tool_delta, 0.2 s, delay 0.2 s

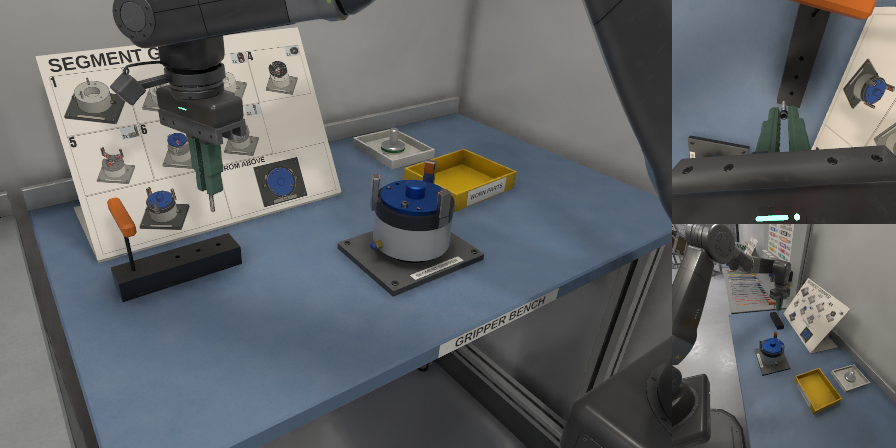R -163 321 645, 1 100 0, -77 1 63, 8. Base. Camera 459, 1 51 86, 100 -1 0

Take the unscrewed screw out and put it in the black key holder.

R546532548499501534492 B500500500
